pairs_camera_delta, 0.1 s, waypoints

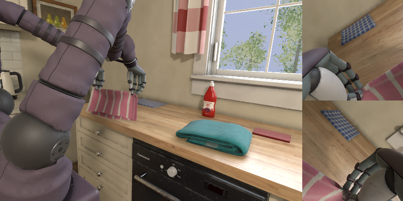R -92 -44 934, -4 98 21, 43 -17 88, 0, tips 15 32 140, 21 45 140, 3 43 141, -13 43 136, -27 44 121. L -305 -74 1035, -4 98 21, -44 17 -88, 0, tips 16 -33 140, 22 -46 141, 3 -41 140, -13 -43 136, -27 -44 121. Camera 326, 4 -98 -21

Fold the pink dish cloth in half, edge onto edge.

R: position x=+20 y=+25 z=+51 rotation rx=+0.3 ry=+0.1 rz=+0.1 thumb thumb_x=+2 thumb_y=+17 thumb_z=-5 index index_x=-1 index_y=-8 index_z=-3 middle middle_x=+1 middle_y=-5 middle_z=-3 ring ring_x=+0 ring_y=+0 ring_z=+0 little little_x=+0 little_y=+1 little_z=+0 | L: position x=+21 y=+24 z=+50 rotation rx=-0.1 ry=-0.1 rz=+0.1 grip=+1 thumb thumb_x=+1 thumb_y=-17 thumb_z=-5 index index_x=-3 index_y=+9 index_z=-5 middle middle_x=+1 middle_y=+3 middle_z=-1 ring ring_x=+0 ring_y=+0 ring_z=+0 little little_x=+0 little_y=-1 little_z=+0
